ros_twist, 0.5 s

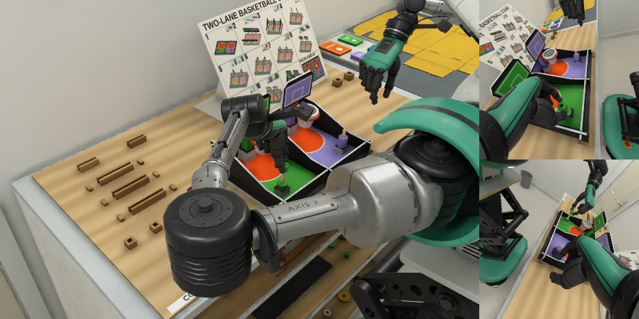R 345 -214 146, -11 1 -99, 7 100 0, 18, tips 15 24 124, 15 70 125, 6 44 74, -10 40 66, -22 39 60. L 368 114 107, -22 -13 -97, -54 84 1, 9, tips 15 -30 124, 15 -64 126, 7 -43 73, -10 -41 65, -21 -40 58. Base. Camera -109 700 707, 57 -54 -62, -69 -72 0

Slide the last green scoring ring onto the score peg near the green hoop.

right_twist: {linear: {x: 0.000, y: 0.000, z: 0.000}, angular: {x: 0.00, y: 0.00, z: 0.00}}
right_gripper: {position: 0.018}
right_thumb: {thumb_x: 0.000, thumb_y: 0.000, thumb_z: 0.000}
right_index: {index_x: 0.000, index_y: 0.000, index_z: 0.000}
right_middle: {middle_x: 0.000, middle_y: 0.000, middle_z: 0.000}
right_ring: {ring_x: 0.000, ring_y: 0.000, ring_z: 0.000}
right_little: {little_x: 0.000, little_y: 0.000, little_z: 0.000}
left_twist: {linear: {x: -0.002, y: 0.000, z: -0.010}, angular: {x: 0.00, y: 0.00, z: 0.00}}
left_gripper: {position: 0.006}
left_thumb: {thumb_x: 0.000, thumb_y: 0.000, thumb_z: 0.000}
left_index: {index_x: 0.000, index_y: 0.000, index_z: 0.000}
left_middle: {middle_x: 0.000, middle_y: 0.000, middle_z: 0.000}
left_ring: {ring_x: 0.000, ring_y: 0.000, ring_z: 0.000}
left_little: {little_x: 0.000, little_y: 0.000, little_z: 0.000}
cmd_vel: {linear: {x: 0.000, y: 0.000}, angular: {z: 0.000}}
